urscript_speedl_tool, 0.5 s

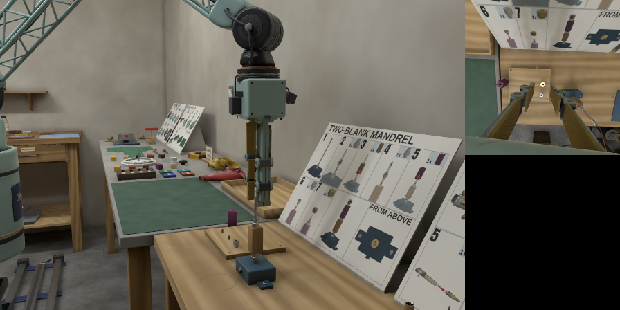R 56 213 858, 1 100 0, 23 0 -97, 46. Camera 346, 0 15 99, 100 0 0

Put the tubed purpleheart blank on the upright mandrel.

speedl(in_tool([-0.022, -0.119, 0.007, -0.01, -0.01, 0.30]), a=5)
rq_move(188)
